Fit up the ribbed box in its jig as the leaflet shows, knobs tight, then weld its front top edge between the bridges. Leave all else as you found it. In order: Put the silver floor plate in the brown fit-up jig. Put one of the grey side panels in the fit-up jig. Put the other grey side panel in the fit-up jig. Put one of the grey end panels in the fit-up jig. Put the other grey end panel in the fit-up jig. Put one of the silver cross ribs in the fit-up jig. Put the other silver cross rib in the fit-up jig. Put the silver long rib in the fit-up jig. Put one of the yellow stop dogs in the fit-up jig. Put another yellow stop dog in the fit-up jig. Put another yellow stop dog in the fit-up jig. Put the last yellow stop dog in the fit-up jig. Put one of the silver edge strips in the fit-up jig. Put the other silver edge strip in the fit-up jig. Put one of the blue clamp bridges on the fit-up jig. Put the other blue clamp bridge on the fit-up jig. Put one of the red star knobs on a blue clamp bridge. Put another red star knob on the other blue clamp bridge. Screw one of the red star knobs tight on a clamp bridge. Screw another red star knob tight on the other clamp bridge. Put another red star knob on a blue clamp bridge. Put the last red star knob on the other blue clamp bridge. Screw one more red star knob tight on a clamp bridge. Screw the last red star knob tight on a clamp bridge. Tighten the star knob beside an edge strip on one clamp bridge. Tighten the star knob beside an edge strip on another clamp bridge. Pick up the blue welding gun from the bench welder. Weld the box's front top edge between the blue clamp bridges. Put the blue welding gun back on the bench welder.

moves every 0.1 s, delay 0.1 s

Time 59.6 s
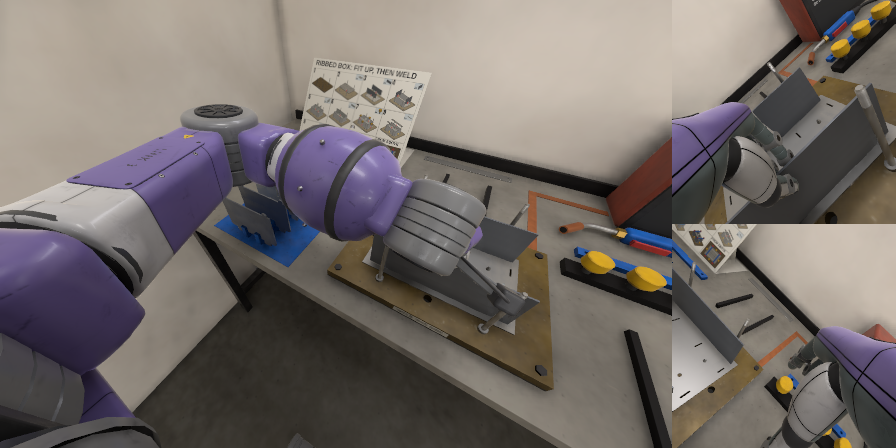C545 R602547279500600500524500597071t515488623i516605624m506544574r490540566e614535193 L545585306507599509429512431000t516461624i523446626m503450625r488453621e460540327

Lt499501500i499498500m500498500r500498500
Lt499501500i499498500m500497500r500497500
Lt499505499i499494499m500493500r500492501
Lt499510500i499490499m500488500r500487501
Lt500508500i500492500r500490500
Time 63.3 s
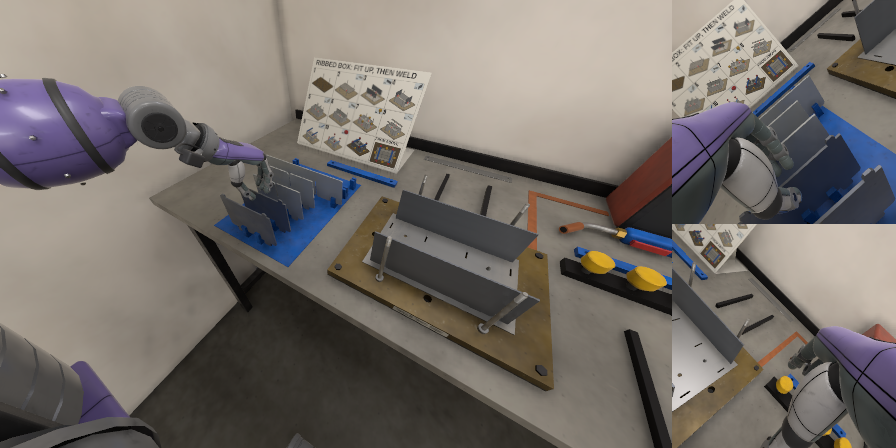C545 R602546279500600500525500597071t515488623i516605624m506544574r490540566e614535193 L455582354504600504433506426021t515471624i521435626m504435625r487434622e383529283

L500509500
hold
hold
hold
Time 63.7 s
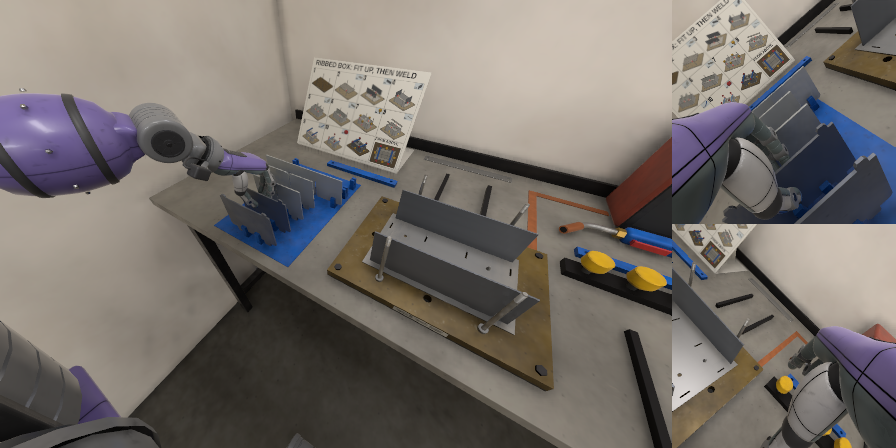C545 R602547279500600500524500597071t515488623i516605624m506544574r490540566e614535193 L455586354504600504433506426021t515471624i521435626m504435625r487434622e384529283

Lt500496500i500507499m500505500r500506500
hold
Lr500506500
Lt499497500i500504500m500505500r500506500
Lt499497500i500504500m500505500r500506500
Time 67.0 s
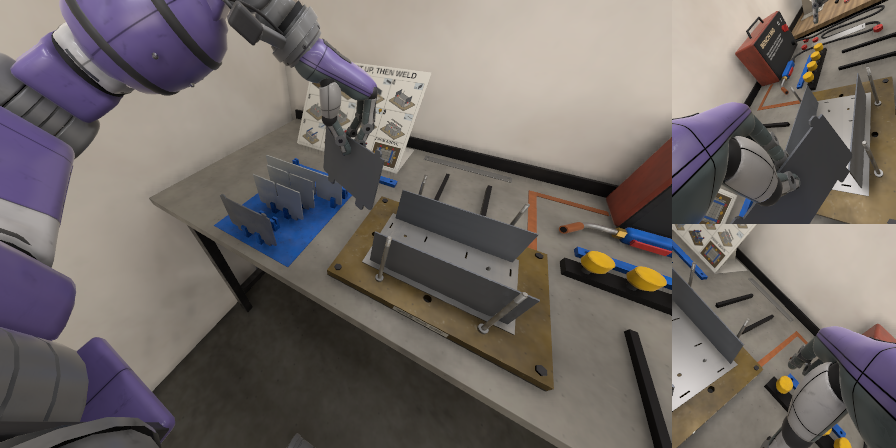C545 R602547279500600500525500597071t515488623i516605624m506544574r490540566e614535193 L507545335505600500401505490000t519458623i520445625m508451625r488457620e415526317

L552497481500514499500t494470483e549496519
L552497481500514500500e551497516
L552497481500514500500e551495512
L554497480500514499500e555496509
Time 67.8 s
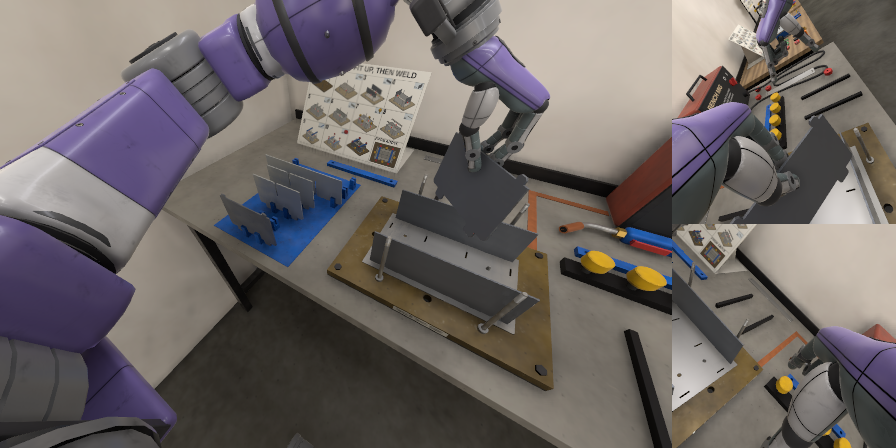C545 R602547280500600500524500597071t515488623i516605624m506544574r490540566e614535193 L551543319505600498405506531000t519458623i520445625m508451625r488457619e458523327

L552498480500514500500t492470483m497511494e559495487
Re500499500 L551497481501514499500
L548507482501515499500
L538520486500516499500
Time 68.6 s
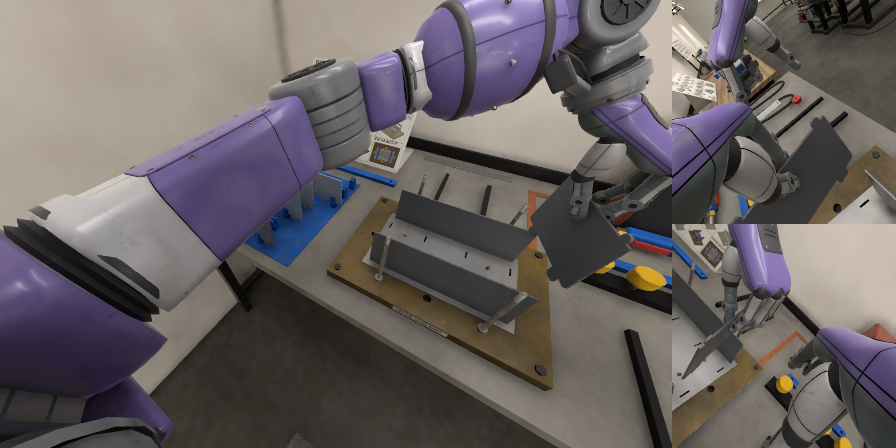C545 R602547279500600500524500597071t515488623i516605624m506544574r490540566e614535193 L583555307504600495425506566000t518459623i520445625m508451625r488457619e495527315

L500505499501500500500
hold
hold
hold
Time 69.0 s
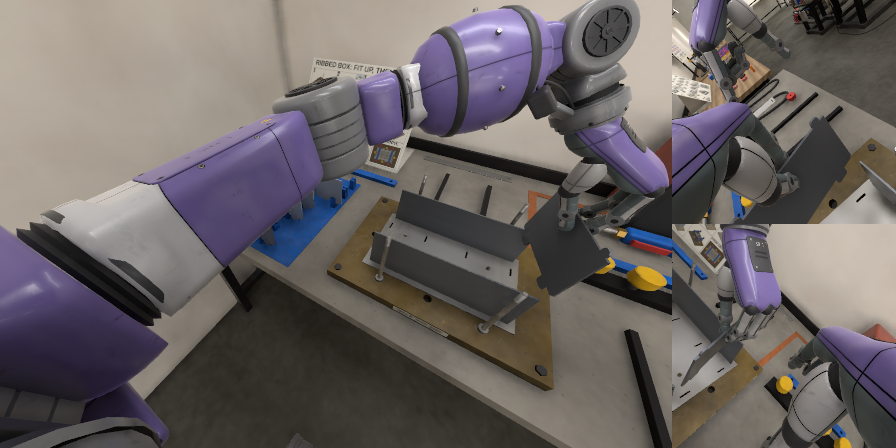C545 R602546279500600500524500597071t515488623i516605624m506544574r490540566e614535193 L583559307505600496426506567000t518459623i520445625m507451625r489457619e495530316

L499499500499505499500
L500500500498510498500
L500501500498514497500
L500502500498516496500
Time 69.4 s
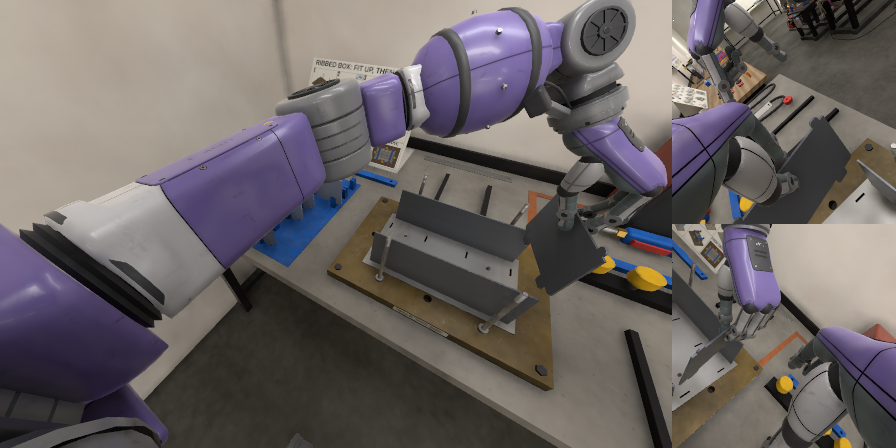C545 R602546279500600500524500597071t515488623i516605624m506544574r490540566e614535193 L583559307506600494431508572000t518459623i520445625m507451625r489457619e497530315

L500504500498513497500
L500508500499508498500
L500511499
L500515500500501500500
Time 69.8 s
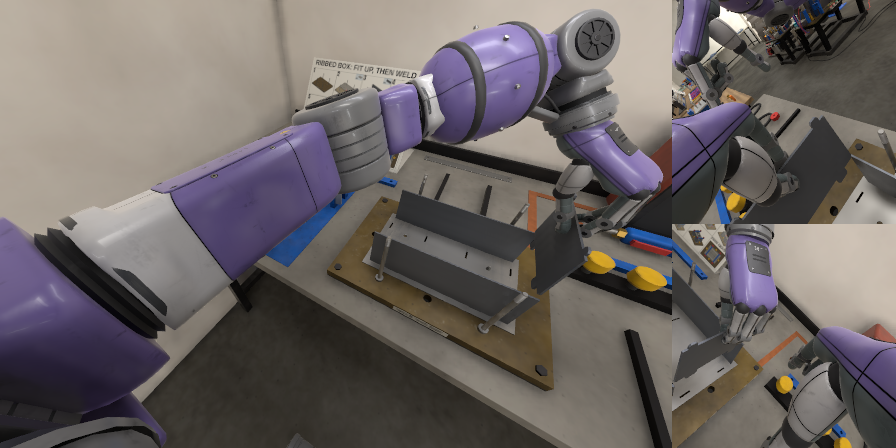C545 R602546279500600500525500597071t515488623i516605624m506544574r490540566e614535193 L583562307509599491445513583000t518459623i520445625m507451625r489457619e501532312

L500520499
L501525499t491470483r500503498
L501525499e498511500
L501523499e499509500
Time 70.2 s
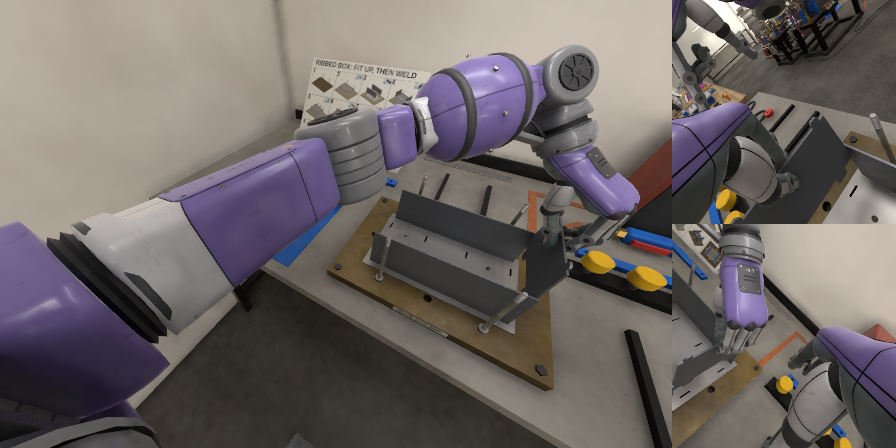C545 R602546279500600500524500597071t515488623i516605624m506544574r490540566e614535193 L583570306509599491446513583000t518459623i520445625m507451625r489458619e501537312

L500518500
L500514500
L500506500
hold
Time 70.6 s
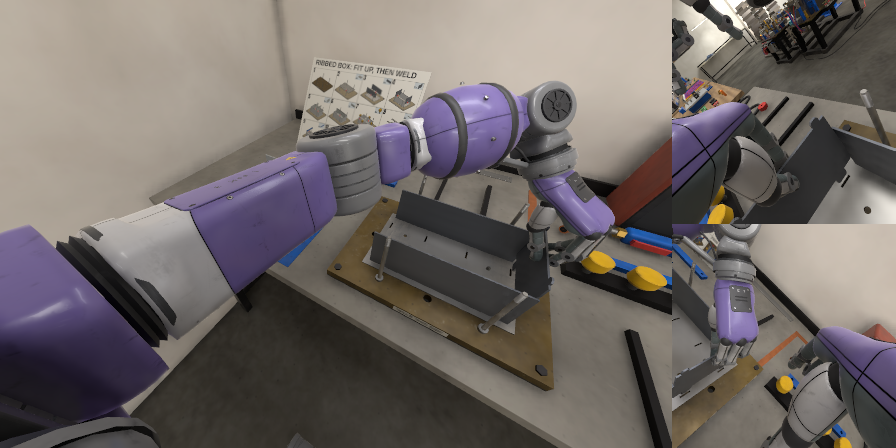C545 R602546279500600500524500597071t515488623i516605624m506544574r490540566e614535193 L584578306509599491446513583000t518459623i520445625m507451625r488458619e500540311

hold
Lr501503498
hold
hold
L501500500500501500500
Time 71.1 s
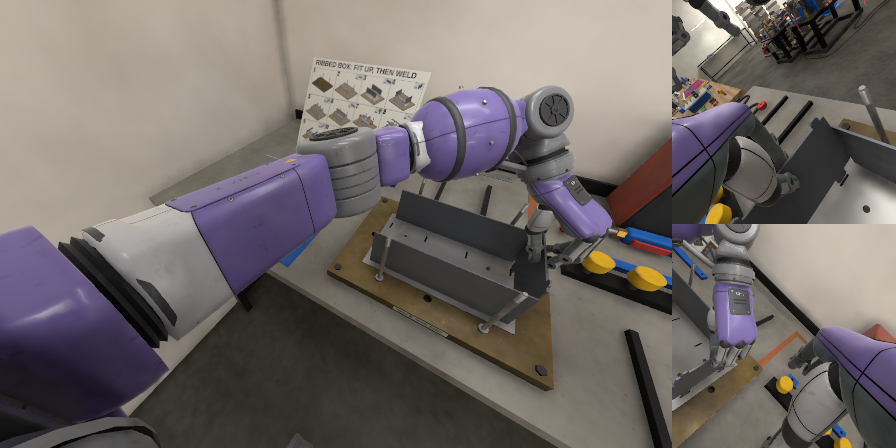C545 R602546279500600500524500597071t515488623i516605624m506544574r490540566e614535193 L584579306509599491446513583000t518459623i520445625m507451625r488458618e500541311

L501501500
L501502499
L500503500
L500503500
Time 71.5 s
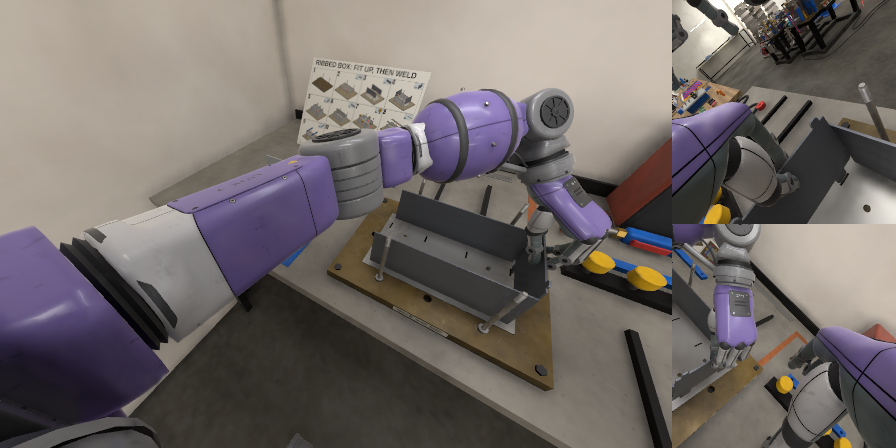C545 R602546279500600500524500597071t515488623i516605624m506544574r490540566e614535193 L584580306508599491446513584000t518459623i520445625m507451625r488458618e501541311

L500503500
L500504500
L500504500r502504498
L500505500
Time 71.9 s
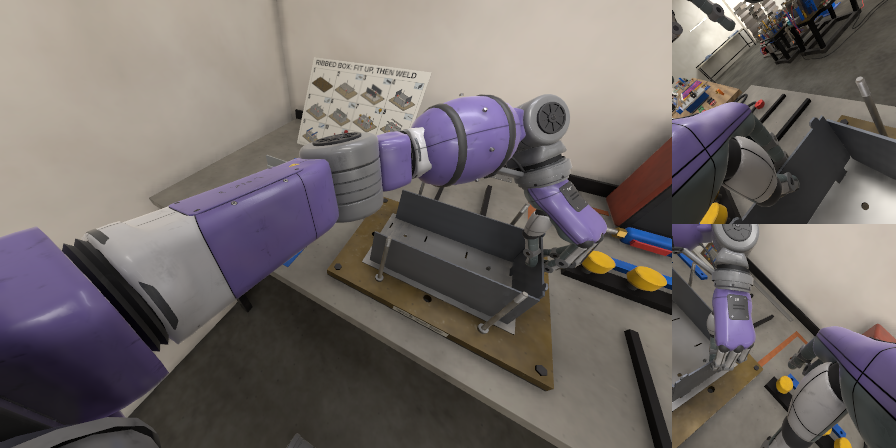C545 R602546279500600500524500597071t515488623i516605624m506544574r490540566e614535193 L584582306508599491446513584000t518459623i520445625m507451625r488458618e501542311

L500505500501500501500
L501505499r499499500
L501503499501500502500r499498500e504496498
Le503495499
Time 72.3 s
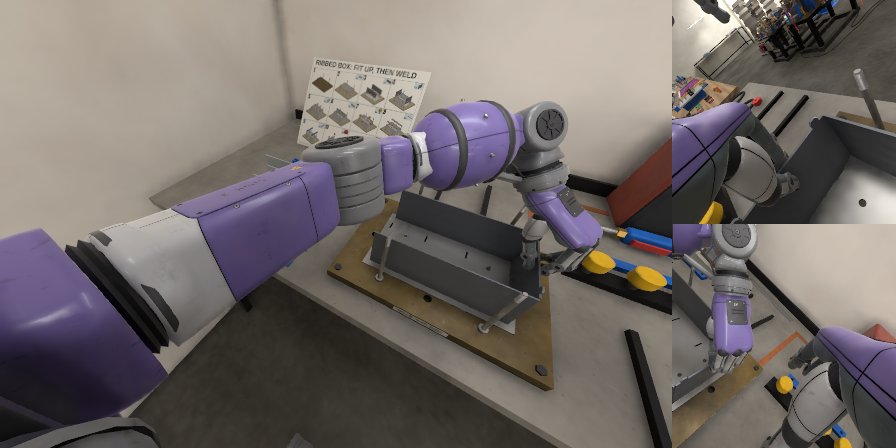C545 R602546279500600500524500597071t515488623i516605624m506544574r490540566e614535193 L584584306507599491446511584000t518459623i520445625m507451625r489457619e502543310

Lr500502499
Lt493469483r499499501
hold
L500501500t498477489i500517492m498509495r500499500
L500500500t497492497i500506498m499503499r501501499
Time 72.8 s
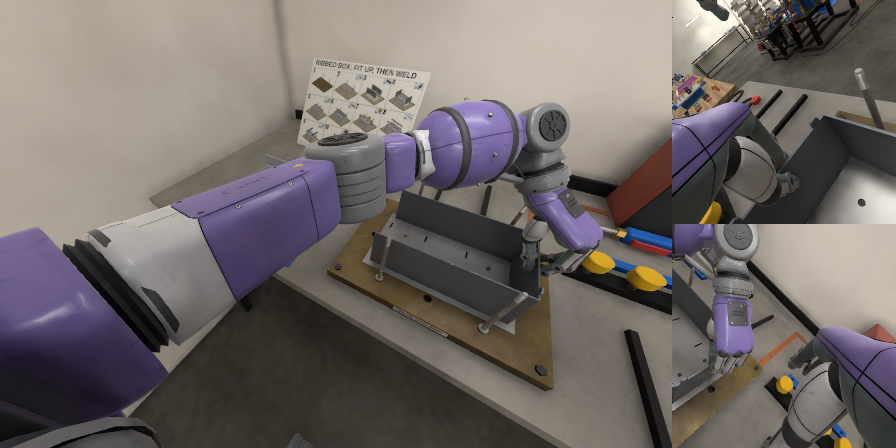C545 R602547279500600500524500597071t515488623i516605624m506544574r490540566e614535193 L584584306506599492446510584000t518459623i520445625m507451625r488456620e502542310

Lt500501500i500499500m501500500r501501499
Lt500502500i501499500m501499500r500499500
Lt499502500i500498500m501498500r500498500
Lt499502500i500498500m501498500r500497500
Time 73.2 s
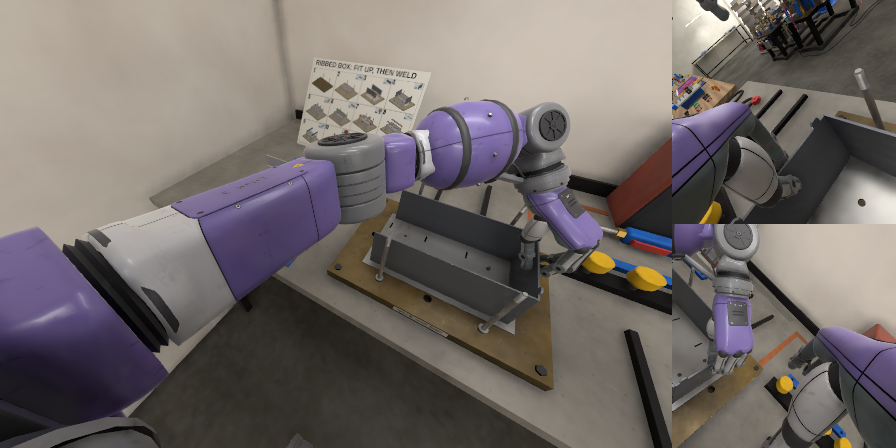C545 R602547279500600500524500597071t515488623i516605624m506544574r490540566e614535193 L584584306506599492446510584000t519461624i520444625m507449625r489456619e502542310

Lt498505500i500494500m502492500r500492501
Lt497510500i500490500m500489500r499483502
Li501493500m499491500
Lt498505500m498493500r499488502
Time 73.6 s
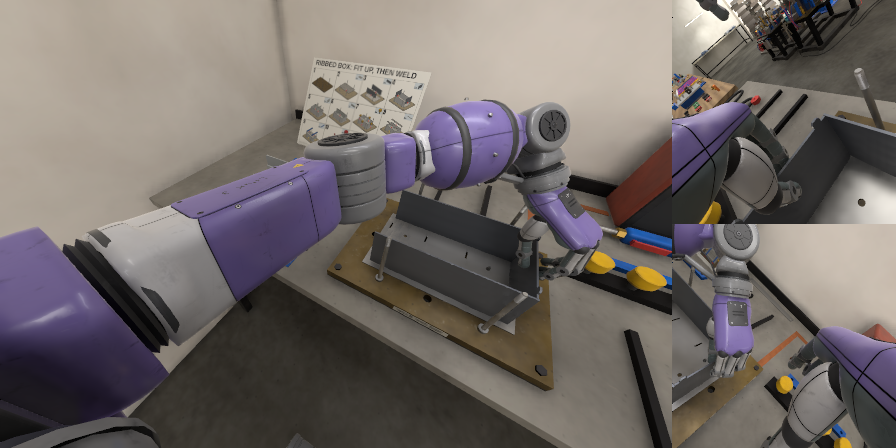C545 R602547279500600500524500597071t515488623i516605624m506544574r490540566e614535193 L584585306506599492446510584015t517468624i520436625m507441625r489444620e502542310

Lm498496500r499494501
Lm498497500
hold
hold
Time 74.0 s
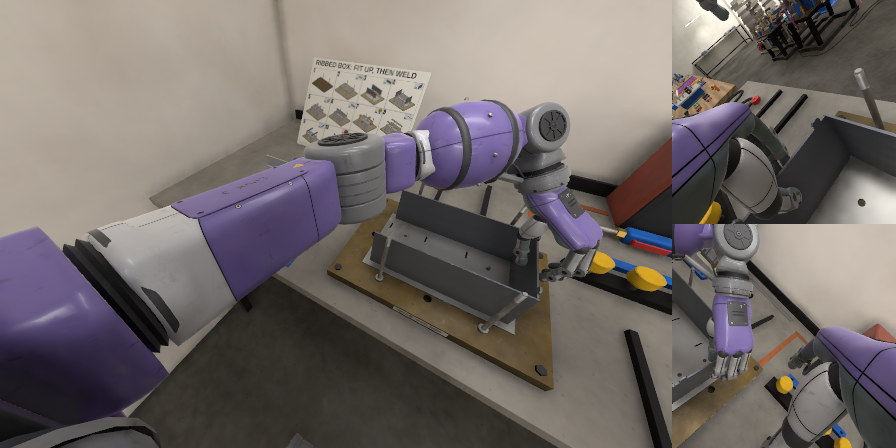C545 R602547279500600500524500597071t515488623i516605624m506544574r490540566e614535193 L584585306506599492446510584021t515471624i521435625m505435625r487435621e502542310

L500498500
L500493500e500494501
L500487500e500490502
L500480500e500487502
L499474500500498500500
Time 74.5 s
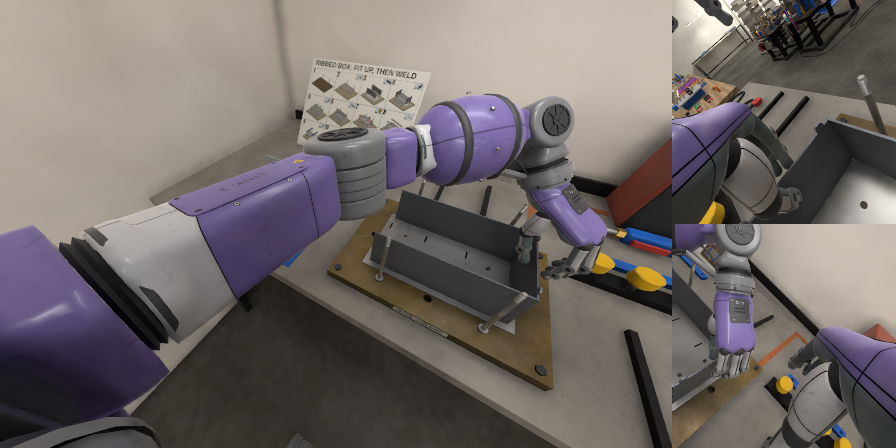C545 R602547280500600500524500597071t515488623i516605624m506544574r490540566e614535193 L584582306506599492446510584021t515471624i521435625m504435625r487435621e502540310

L493467502500492500500
L483465505500485500500
L466477510500481500500
L452491514500480500500e432498532
